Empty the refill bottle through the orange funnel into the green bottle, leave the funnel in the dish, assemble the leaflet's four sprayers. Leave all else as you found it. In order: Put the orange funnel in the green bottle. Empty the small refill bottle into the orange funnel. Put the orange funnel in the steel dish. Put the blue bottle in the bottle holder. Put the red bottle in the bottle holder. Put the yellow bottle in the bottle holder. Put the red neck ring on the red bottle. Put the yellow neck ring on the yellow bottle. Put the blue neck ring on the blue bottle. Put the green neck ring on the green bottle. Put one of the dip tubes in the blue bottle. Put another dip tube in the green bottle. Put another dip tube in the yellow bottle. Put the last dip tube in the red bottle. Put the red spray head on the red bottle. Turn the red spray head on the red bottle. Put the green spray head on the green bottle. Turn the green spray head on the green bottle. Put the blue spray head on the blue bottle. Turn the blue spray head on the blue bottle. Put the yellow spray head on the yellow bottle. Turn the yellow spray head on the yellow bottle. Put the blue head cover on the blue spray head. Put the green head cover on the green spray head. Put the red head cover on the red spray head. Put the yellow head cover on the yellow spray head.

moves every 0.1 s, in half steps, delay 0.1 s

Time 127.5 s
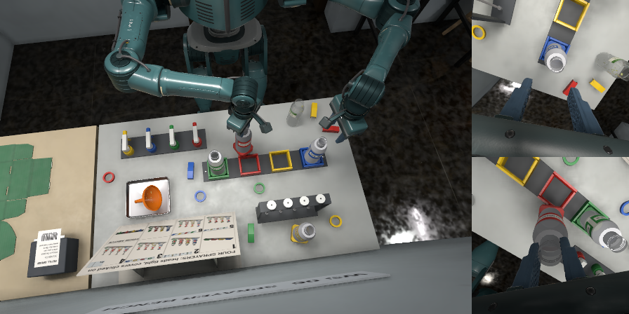C570 R497701350500600501443500418027e422643364 L565690343500600500472500596050e599643409

R515498478500534500500
R515500480500532500500
R513504477498528500500
R509510477498524500500
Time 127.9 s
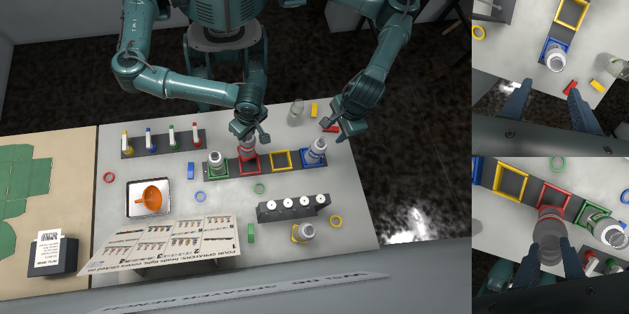C570 R500701346500600501425501434027e426643364 L565690343500600500472500596050e599643409

R509514477500522500500
R507518479500518500500
R505520480500514500500
R504518484500510500500
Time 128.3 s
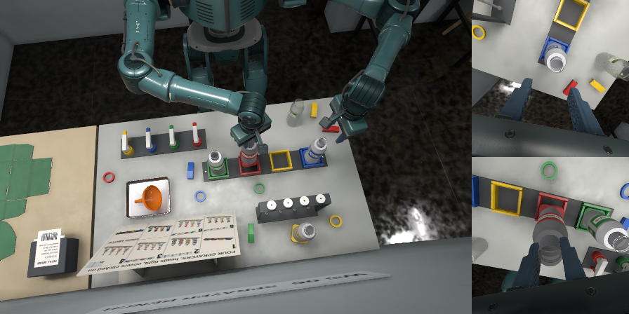C570 R502705341500600500416500446027e430645364 L565690343500600500472500596050e599643409

R504514488500510500500
R503510492
R503506494500504500500
hold
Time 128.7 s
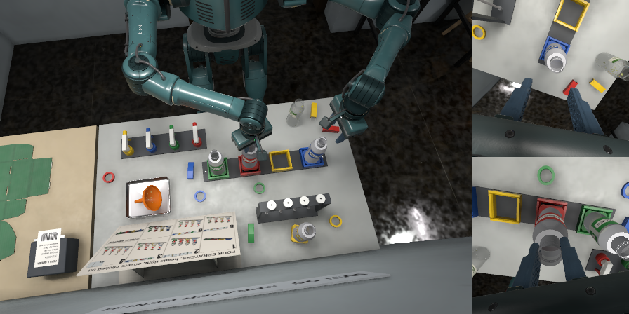C570 R502708338500600500413500451027e432647365 L565690343500600500472500596050e599643409

hold
R500500500
hold
hold
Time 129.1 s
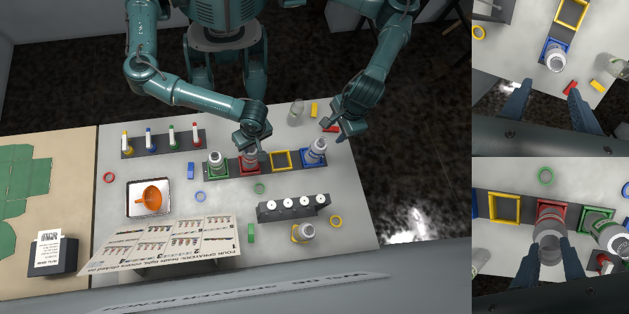C570 R502708338500600500412500452027e432647365 L565690343500600500472500596050e599643409

R498502500
R498504502
R500508502
R500510500
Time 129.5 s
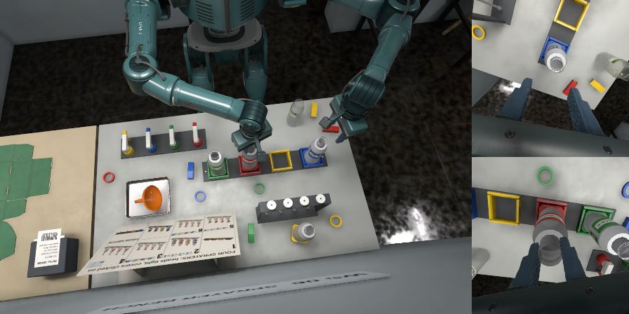C570 R502708338500600500412501452027e432647365 L565690343500600500472500596050e599643409

R500510500
R500510500
R500510500
R500510500
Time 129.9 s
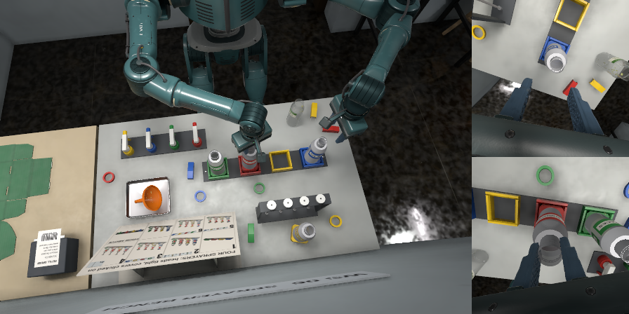C570 R502711338500600500412500452027e432648365 L565690343500600500472500596050e599643409

R500512500
R502512500
R502510500
R502510500
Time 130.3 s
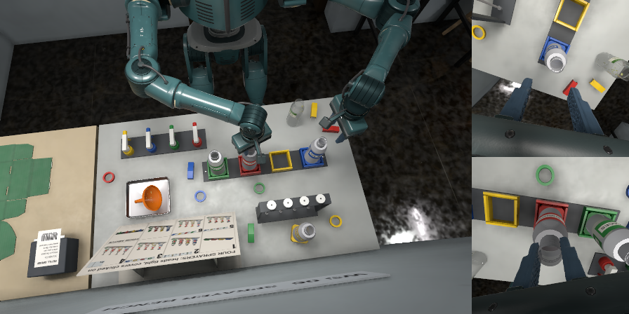C570 R502713338500600500412500452027e432649365 L565690343500600500472500596050e599643409

R500510500
R500510500
R498510500
R500512500
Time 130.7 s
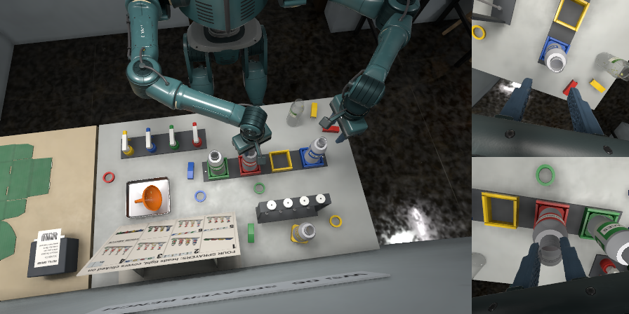C570 R502715338500600500412500452027e432651365 L565690343500600500472500596050e599643409

R500512500
R500500500
hold
hold
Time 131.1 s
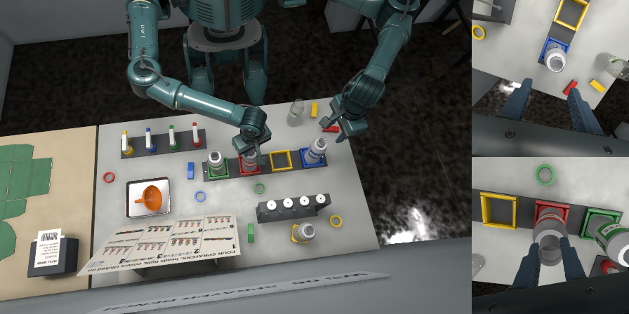C570 R502716338500600500412500452027e433651365 L565690343500600500472500596050e599643409

hold
hold
hold
R500500500500500500523
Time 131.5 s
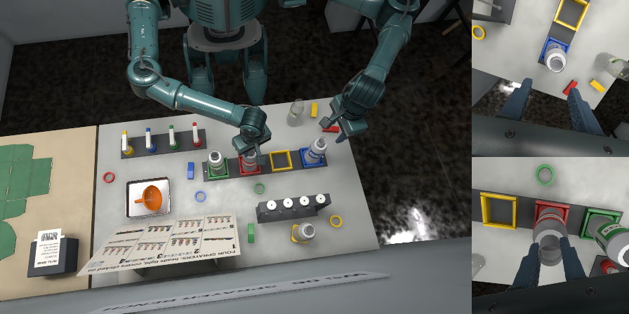C570 R502716338500600500412500452027e432651365 L565690343500600500472500596050e599643409

hold
hold
hold
hold
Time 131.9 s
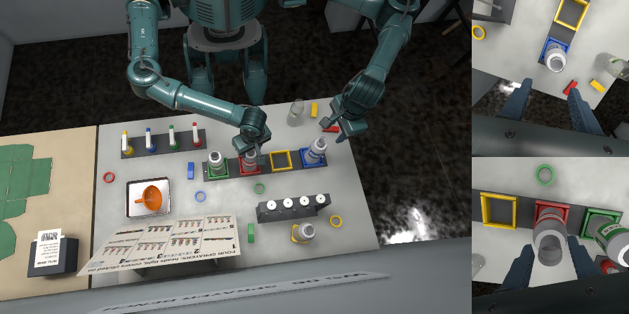C570 R502716338500600500412500452050e432651365 L565690343500600500472500596050e599643409

hold
hold
hold
R500496500
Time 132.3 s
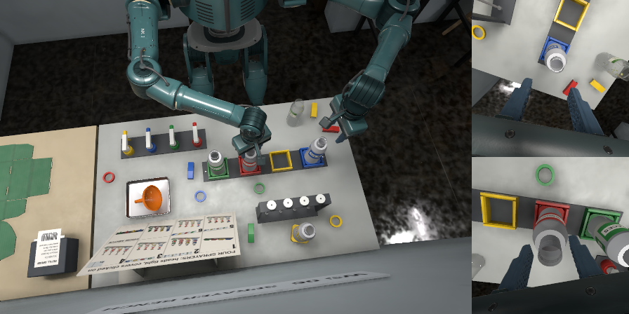C570 R502716338500600500412500452050e432651365 L565690343500600500472500596050e599643409

R500490502
R500480502
R500472500
R500462498
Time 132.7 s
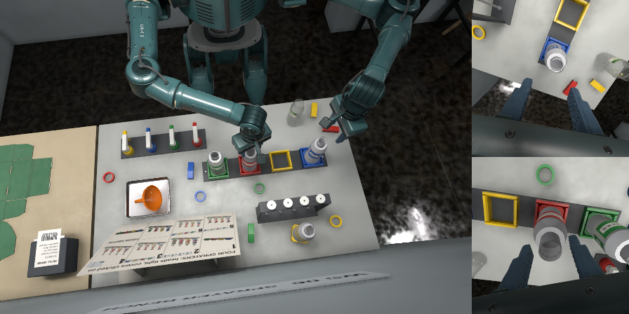C570 R502713339500600500412500452050e432650365 L565690343500600500472500596050e599643409

R500456498
R498454500
R496454501
R484458502500502500500
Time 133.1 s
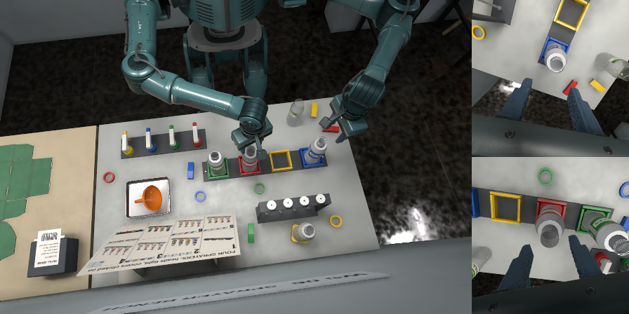C570 R502704338500600500412501452050e432646365 L565690343500600500472500596050e599643409

R471462502500504500500
R455470506500504500500
R444476511500506500500
R432482511500508500500
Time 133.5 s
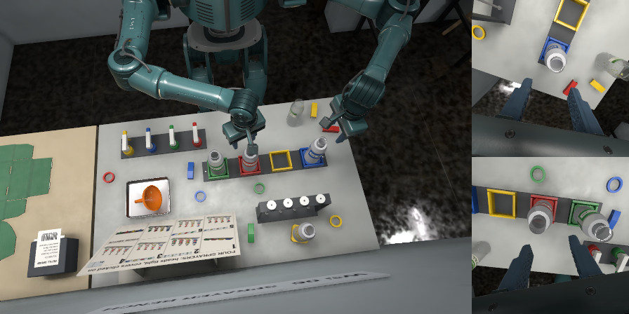C570 R495697339501600500411500454050e425641364 L565690343500600500472500596050e599643409

R422488512502508500500
R416490513502508502500
R415488515500510502500
R419488516500510500500
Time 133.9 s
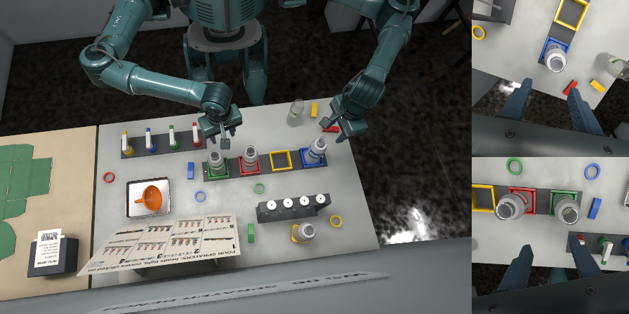C570 R478694342500600500408500460050e409640366 L565690343500600500472500596050e599643409

R420488514502508500500
R420490510502508500500
R424490508502508500500
R436490510500508502500
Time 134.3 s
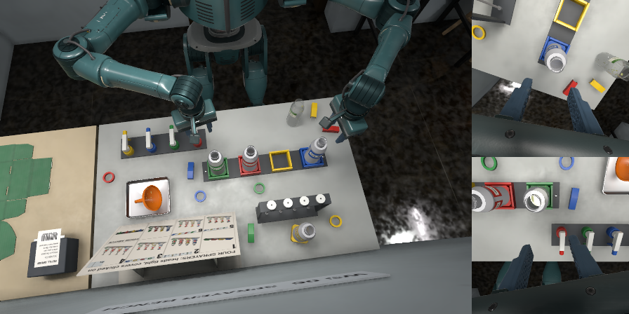C570 R461691345501600500406501466050e393639371 L565690343500600500472500596050e599643409

R449492507500506502500
R465494506
R477498503502502500500
R490498503
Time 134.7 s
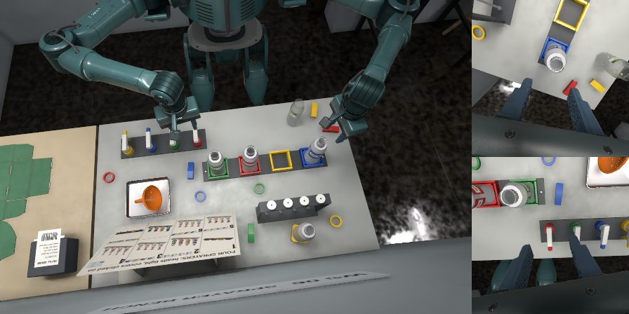C570 R451690346500600500405500469050e383639377 L565690343500600500472500596050e599643409

hold
R500500500
hold
hold
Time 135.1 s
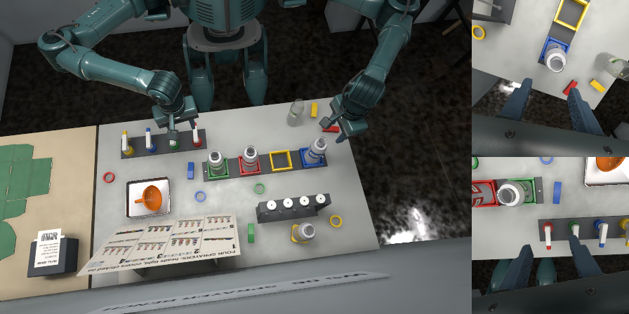C570 R451690347500600500405500470050e382639377 L565690343500600500472500596050e599643409

B503504500
B507511500
B512518500
B516525500
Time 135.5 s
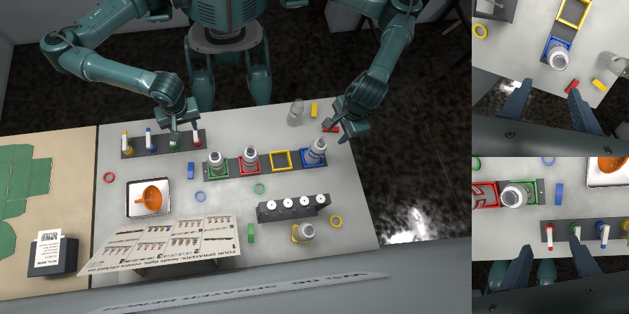C570 R453690345500600500405500470050e384639376 L567690342500600500472500596050e601643408

B520530500
B522533500
B522533500
B521532500
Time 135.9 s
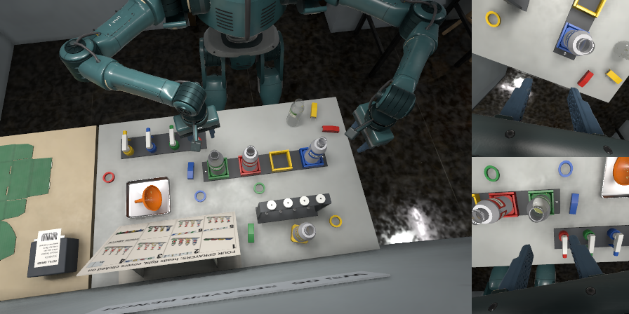C570 R467690338500600501405500470050e397639370 L581690335500600500472500596050e614643402

B520529500
B517525500
B512518500
B507511500
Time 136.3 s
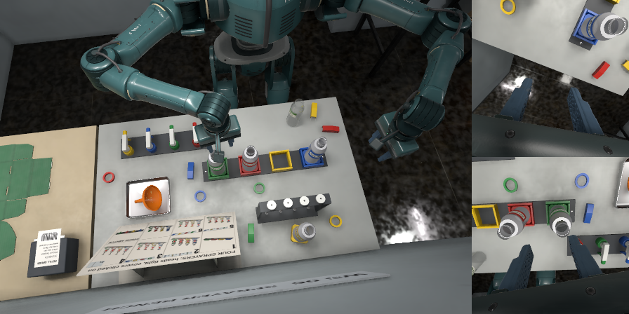C570 R480690332500600501405500470050e411639363 L594690328500600500472500596050e628643395

hold
hold
R498500500
hold
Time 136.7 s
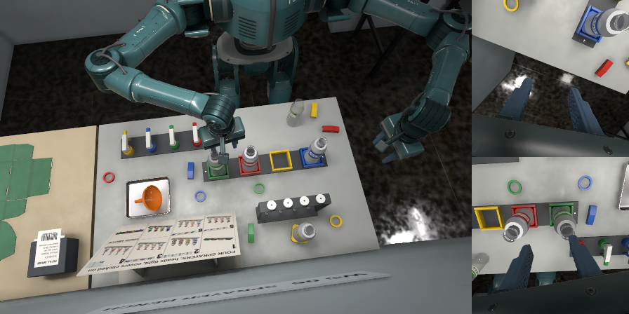C570 R482690331500600501405500470050e414639362 L596690328500600500472500596050e631643394

hold
hold
hold
R492500499500500500504 L495500495500498502504
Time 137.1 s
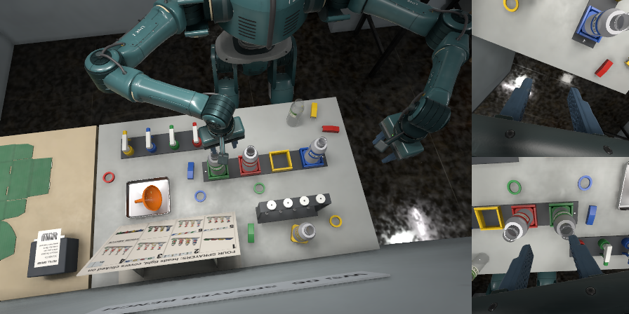C570 R482690331500600501405500470050e413639362 L596690328500600500472500596050e631643394

R482502500500502500503 L489502489498494502500
R464504501 L479506479496490503500
R447506501500504500500 L467508472493486507500
R431508503500506500500 L457508462491480509500
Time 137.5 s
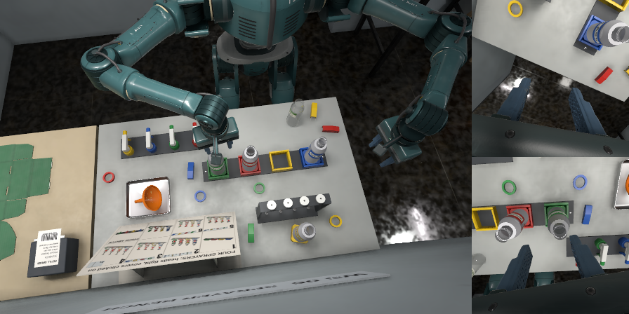C570 R476690331500600500404500471053e410640364 L593691325498600498467501594054e629644392

R419508504500506500503 L448510453489476511500
R408510506500506500500 L442512448488474513500
R404510508500506500500 L443512444488472513500
R406510508500506500500 L445512444488472513500
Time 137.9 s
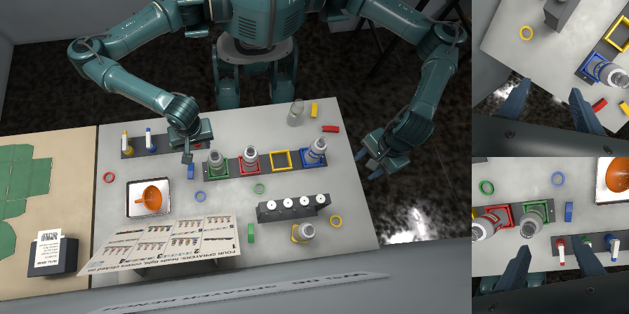C570 R459692332500600500403500476056e399642373 L582693314491599489450505587054e624646386

R408508508500506500500 L445512444486472512504
R408508506500508502500 L445510444486472512500
R409510502500508502504 L445510444486474512500
R409510500500508500500 L443510444486474512500
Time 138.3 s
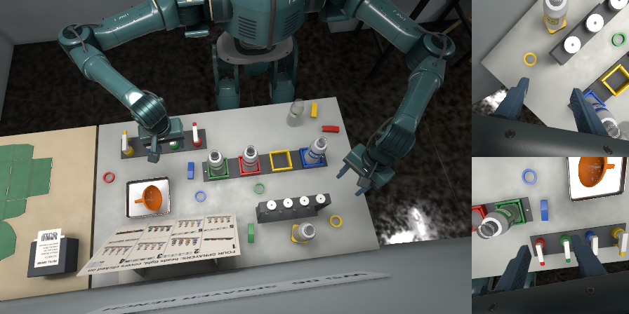C570 R439694334500600500402500481058e389645387 L570695303486597478433507574058e617648380

R409512500500506500500 L443512444488472513500
R409516502500506500500 L444512446488474513500
R411520505500506500500 L450512449488476513500
R415530501 L458512452489478511503
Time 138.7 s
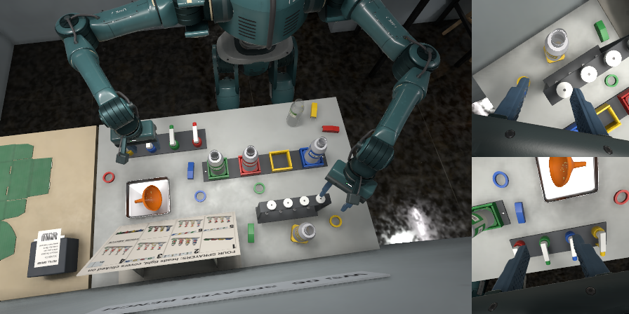C570 R420697334501600500401501485060e383647398 L558698291482593467420506559058e608651374

R420540498500502502505 L465514457491480511500
R424548492500502502500 L471520460493484509500
R427554487 L476520465495488507500
R429556485 L484516472495492507495
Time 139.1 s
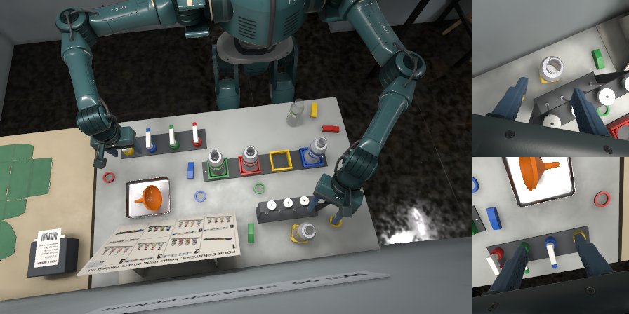C570 R403706333500600500401500487065e381648405 L551701282481589459412502547061e600653370

R427556485 L486514480497492506500
R427556487 L492510487498494504500
R429558487 L495504491
R431558489500500500503e504504482
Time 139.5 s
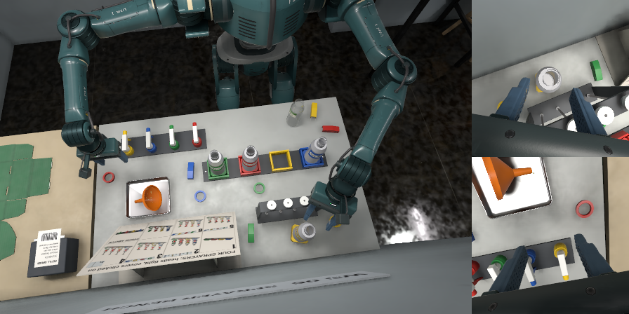C570 R387718330500600500401500487065e381650404 L548704278480588457410500543056e595656368

R433556489 L498500498
R441554490498500502497
R450556494
R462552495
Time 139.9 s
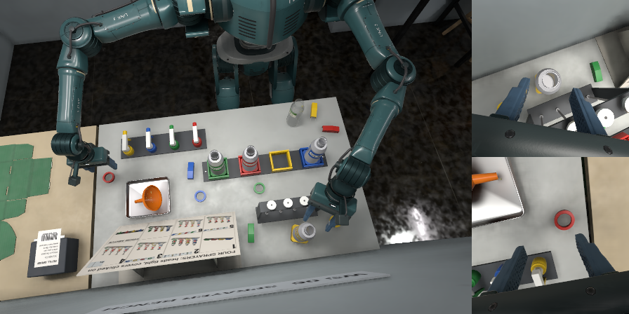C570 R374730328500600500401500487064e383652399 L548704278479588456410500543056e595655368

R474548497500500500500
R484538498
R490528497
R494518497
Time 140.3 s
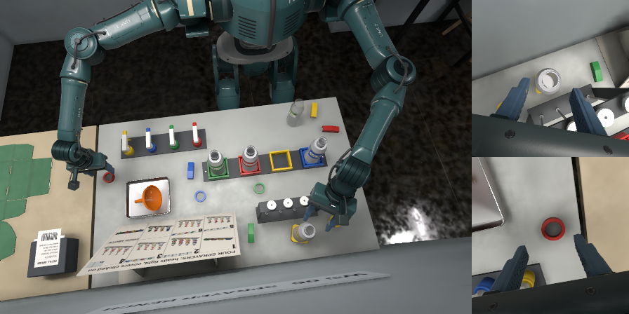C570 R369740327500600500401500487064e385655394 L548704278479588456410500543056e595655368

R498512500
hold
R500502500
hold
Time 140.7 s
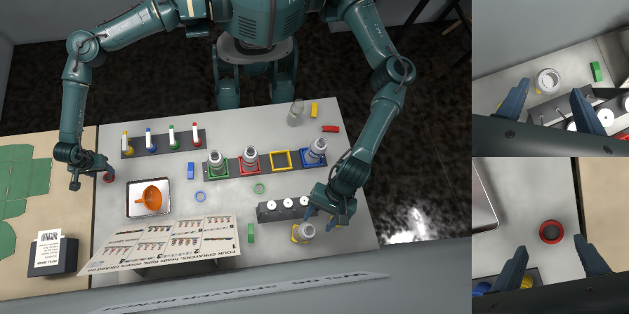C570 R368742327500600500401500487064e386656393 L548704278479588456410500543056e595655368

hold
L500504500500500502503
L498508498500500502496
L497516496
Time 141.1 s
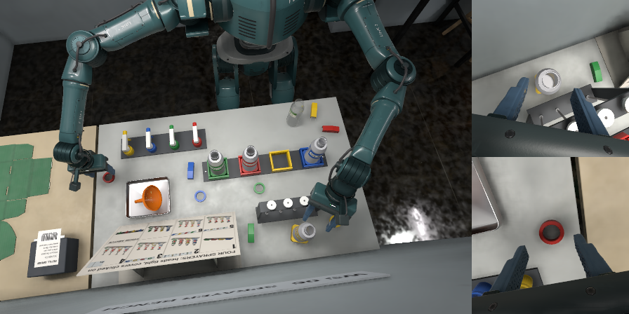C570 R368742327500600500401500487064e386656393 L548704278479587456410500543058e595656368

L495520493500500500497
L493526491
L493528491
L493530491
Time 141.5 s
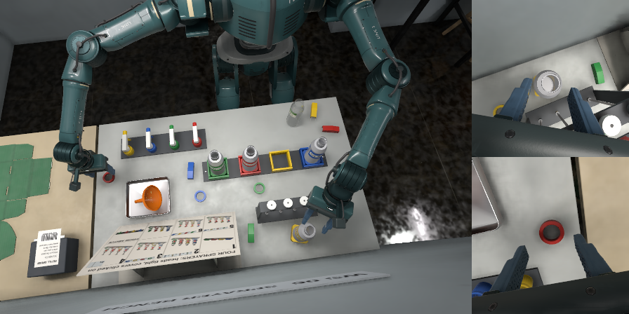C570 R368742327500600500401500487064e386656393 L547709276479587456410499543051e592658367

L493530491
L493528491
L497522494500498500503
L497514496
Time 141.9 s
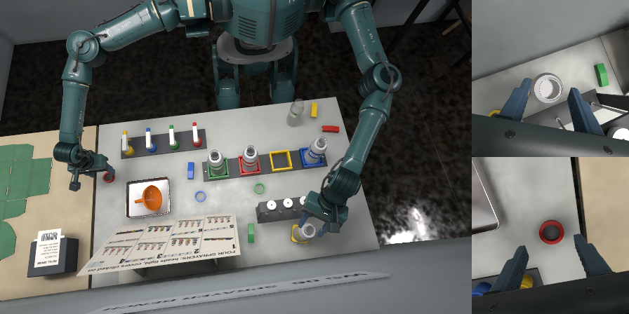C570 R368742327500600500401500487064e386656393 L546715274479587456410500543051e588661367

L498510498500500500495
hold
hold
hold
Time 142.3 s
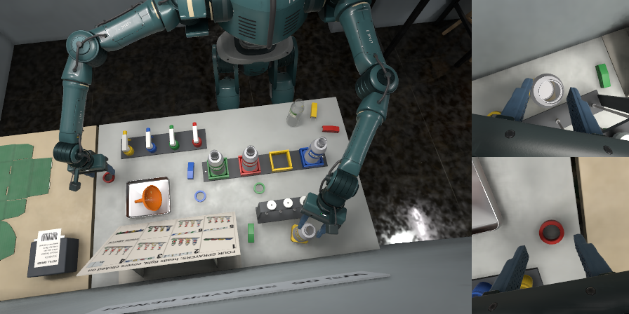C570 R368742327500600500401500487064e386656393 L545717274479587456410499543049e586662367

hold
hold
L500500500500500500491
hold
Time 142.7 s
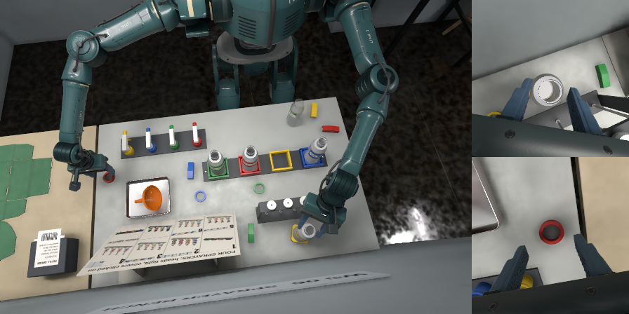C570 R368742327500600500401500487064e386656393 L545717274479587456410499543048e586662367

L500500500500500500491
L500500500500500500491
L500500500500500500491
L500500500500500500491
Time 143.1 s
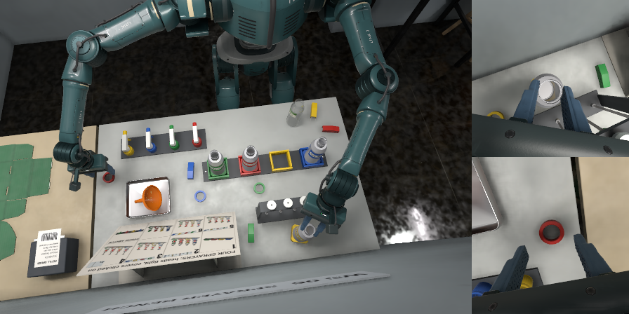C570 R368742327500600500401500487064e386656393 L545717274479587456410499543027e586662367

hold
hold
L500500500500500500491
hold
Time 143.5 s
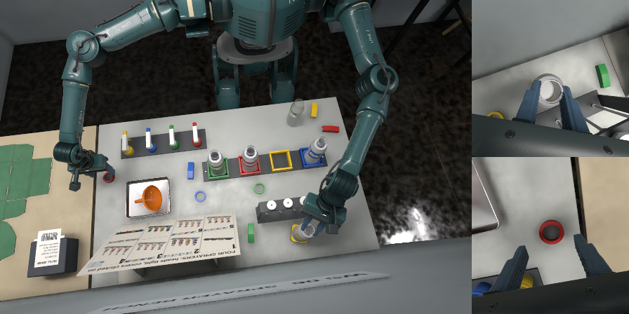C570 R368742327500600500401500487064e386656393 L545717274479587456410499543027e586662367

hold
L500494500
L500486498
L500472498
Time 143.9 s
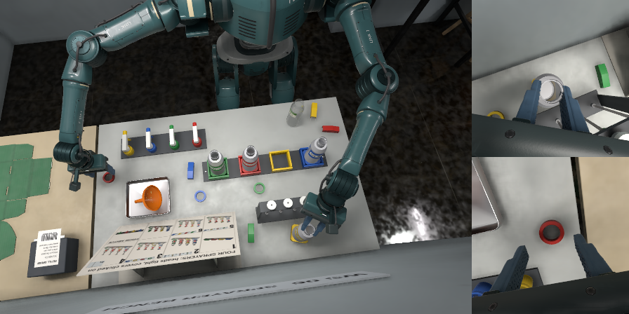C570 R368742327500600500401500487064e386656393 L545716274479588456410499543027e587662367

L500462500
L502448500
L502438498
L502430500
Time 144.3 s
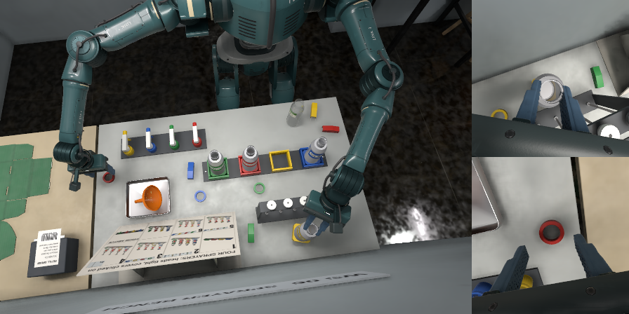C570 R368742327500600500401500487064e386656393 L545707274479587456410499543026e588658366

L500430502
L500428500
L498428500
L498430498
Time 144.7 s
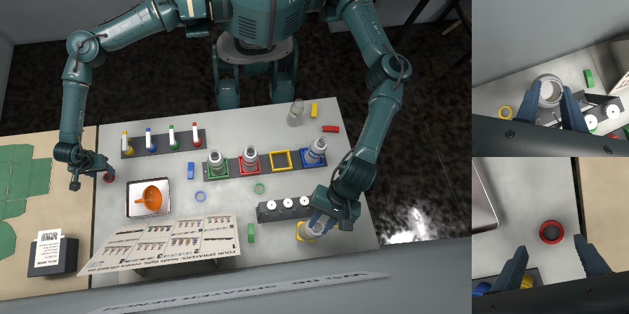C570 R368742327500600500401500487064e386656393 L546692274479587456410499543026e589650366

L500430498
L501430496
L500428498
L498432502
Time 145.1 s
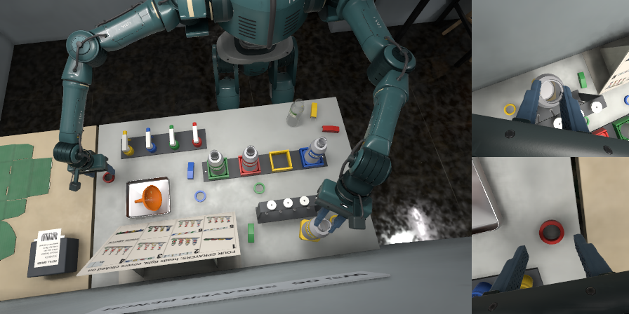C570 R368742327500600500401500487064e386656393 L546677273479588457410499543026e586643365

L499436506500498498500
L496446518498494500500
L492458531498490500500
L490474547500484500500
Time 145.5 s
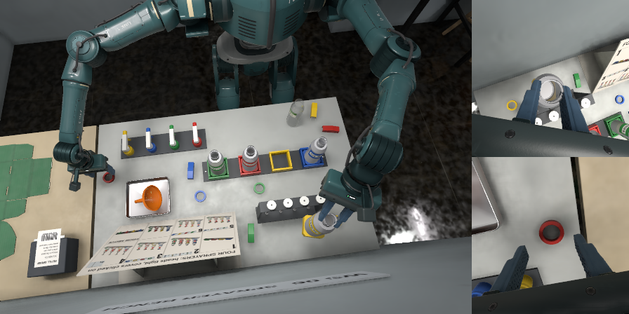C570 R368742327500600500401500487064e386656393 L545664276480587455408500540026e585636366

L486484559502480500500
L483494568502478500500
L482496574500478500500
L482498576500478500500
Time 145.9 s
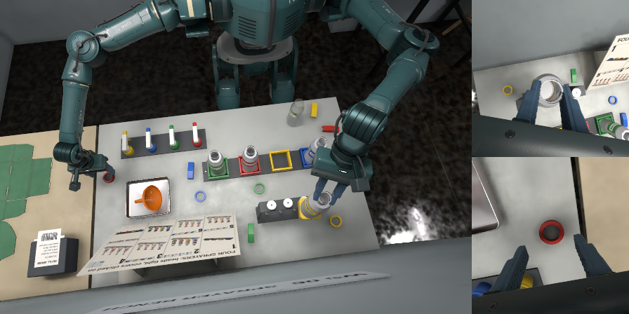C570 R368742327500600500401500487064e386656393 L542661289487587453403500526026e595633369

L484498577502476500500
L484500575502476500500
L487500571502476500500e513480512
Re501494496 L488506563500474500500
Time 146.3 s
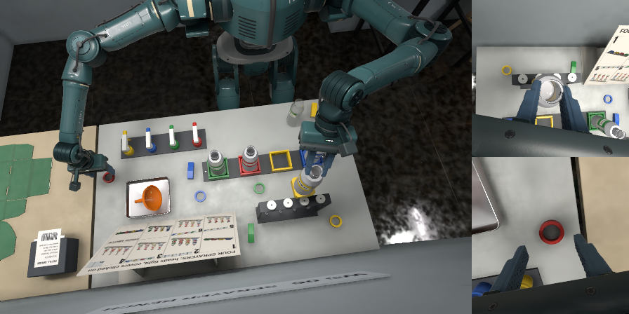C570 R368742327500600500401500487064e386656393 L538661305495587451400500509026e601631372

L489512553500470500500
L490520543502468500500
L494524533502468500500
L496528528500466500500
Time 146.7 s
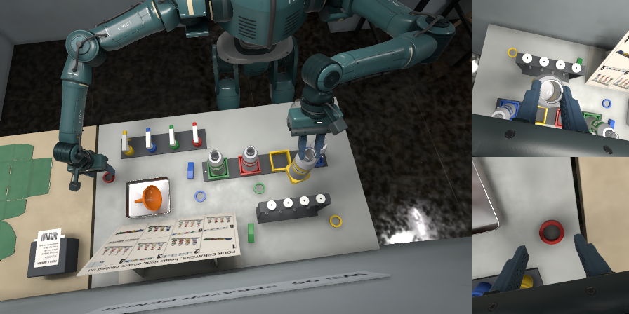C570 R368742327500600500401500487064e386655393 L536664315506587452401500487026e601628373

L497530526500464500500
L497530524500464500500
L497528524500466500500
L497528526502466500500
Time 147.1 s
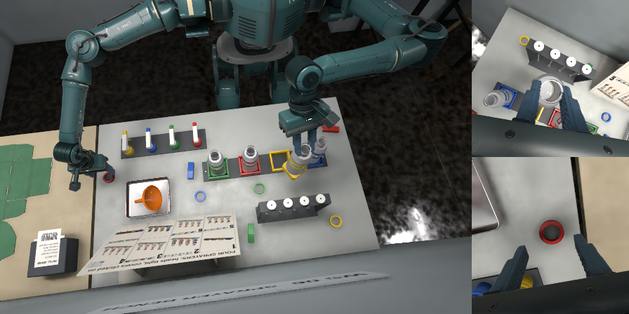C570 R368742327500600500401500487064e386655393 L536670321518587454407500462026e597629371

L497528526502466500500
L497528526500464500500e473494492
L494530528500464500500e472482496
L495528526500466500500e470478498
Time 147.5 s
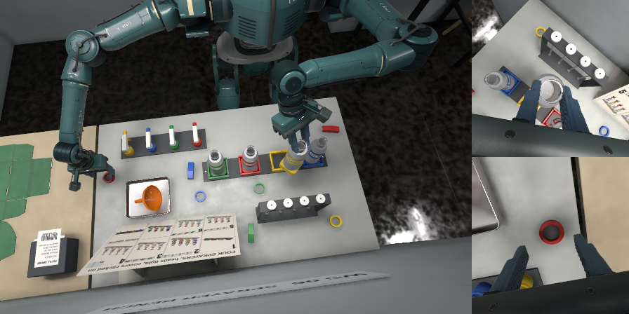C570 R368742327500600500401500487064e386655393 L535676326529587461420500440026e592629369

L495528526500466500500e468480498
L495528524500464500500e468480498
L495530524500464500500e468484498
L497532524500466500500
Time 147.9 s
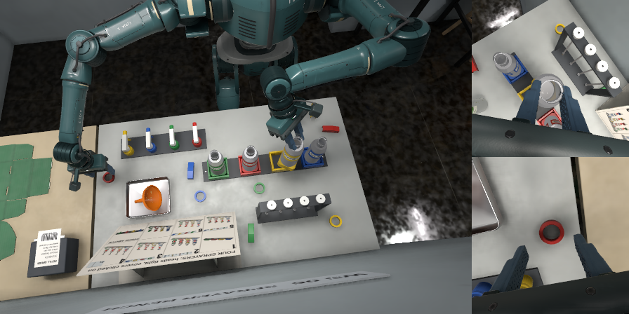C570 R368742327500600500401500487064e386655393 L534683332538587470438500421026e585625369

L497536526500466500500e474500497
L497538524502464500500e472496496
L497538522500464500500
L497538522500468500500
